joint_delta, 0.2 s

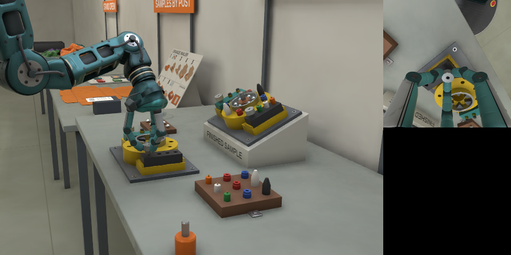R joints 19 3 102 -41 -101 -99, 356 -166 81, 1 0 -100, 32 95 0, 18, tips 0 -17 151, 16 10 152, -14 8 152. Torso joints 845. Base. Camera -462 -737 400, 84 46 -27, 48 -88 0

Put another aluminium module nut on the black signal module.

R501524467492433583485t501512494i481488489m519494490 B500500500
